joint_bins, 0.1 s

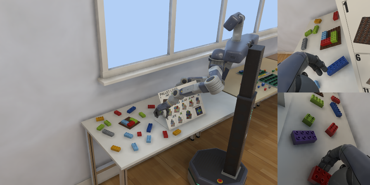R joints -31 21 3 66 11 -51 -20, 492 68 803, 0 0 -100, 72 69 0, 31, tips 15 23 124, 23 68 125, 6 69 125, -10 41 66, -21 39 59. L joints 103 85 -126 105 37 -29 58, 362 473 917, 0 0 -100, -93 -36 0, 52, tips 15 -13 124, 24 -80 125, 7 -80 125, -10 -40 66, -21 -39 60. Torso joints 675. Base. Camera -388 1852 1917, 51 -73 -46, -82 -57 -1

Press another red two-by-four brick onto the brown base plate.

128 128 128 128 128 128 128 67 128 127 128 128 129 128 128 129 128 128 128 128 128 128 128 128 128 128 128 128 128 128 137 128 128 128 128 128 128 128 128 128 128 128 128 128 128 128 128 128 128 128
